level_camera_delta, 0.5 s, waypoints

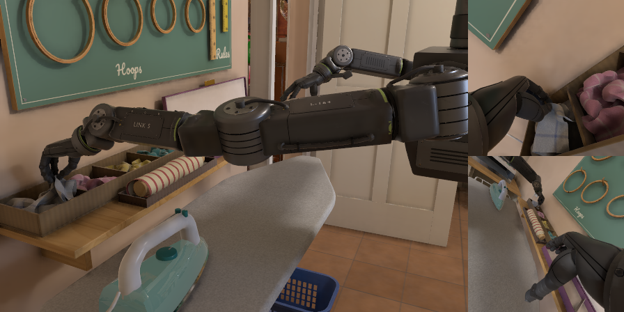R 201 238 1236, -24 97 -8, -91 -25 -33, 81, tips 13 -11 103, 18 90 104, 4 89 105, -11 91 102, -24 88 85. L -386 313 838, -33 94 8, 91 34 -25, 0, tips 14 -41 101, 18 -52 106, 3 -48 104, -11 -44 103, -23 -46 92. Base. Camera 1366, 0 30 95, 100 0 0

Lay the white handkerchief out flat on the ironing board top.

R500465501t500500500i500500500m500500500r500500500l500500500 L501464501500500500500t502482490i499519493m501506497r500500500l500500500
